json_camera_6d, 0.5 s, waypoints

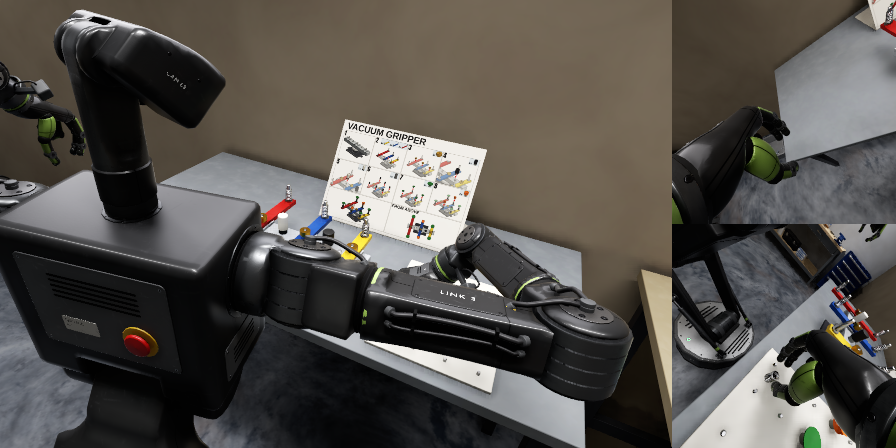R 133 194 840, -7 84 53, -98 -17 14, 31, tips 15 24 124, 24 70 125, 6 70 125, -10 40 66, -21 39 60. L -590 -153 914, -6 84 53, -25 50 -83, 42, tips 15 -19 124, 23 -76 125, 6 -76 125, -10 -40 66, -21 -39 59. Base. Camera 660, 6 -85 -53
{"right": {"position": [0.133, 0.194, 0.840], "rotation": [-0.203, 0.510, -0.836, -0.977, -0.165, 0.137], "gripper": 0.031, "thumb": [0.015, 0.024, 0.124], "index": [0.024, 0.070, 0.125], "middle": [0.006, 0.070, 0.125], "ring": [-0.010, 0.040, 0.066], "little": [-0.021, 0.039, 0.060]}, "left": {"position": [-0.590, -0.153, 0.914], "rotation": [0.967, 0.184, -0.177, -0.247, 0.503, -0.828], "gripper": 0.042, "thumb": [0.015, -0.019, 0.124], "index": [0.023, -0.076, 0.125], "middle": [0.006, -0.076, 0.125], "ring": [-0.010, -0.040, 0.066], "little": [-0.021, -0.039, 0.059]}, "base": [0.000, 0.000, 0.000]}

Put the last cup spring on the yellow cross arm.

{"right": {"position": [0.132, 0.219, 0.856], "rotation": [-0.203, 0.509, -0.837, -0.977, -0.162, 0.139], "gripper": 0.031, "thumb": [0.015, 0.024, 0.124], "index": [0.024, 0.070, 0.125], "middle": [0.006, 0.070, 0.125], "ring": [-0.010, 0.040, 0.066], "little": [-0.021, 0.039, 0.059]}, "left": {"position": [-0.590, -0.153, 0.915], "rotation": [0.967, 0.184, -0.178, -0.247, 0.502, -0.829], "gripper": 0.043, "thumb": [0.015, -0.019, 0.124], "index": [0.023, -0.076, 0.125], "middle": [0.006, -0.076, 0.125], "ring": [-0.010, -0.040, 0.066], "little": [-0.022, -0.039, 0.059]}, "base": [0.000, 0.000, 0.000]}
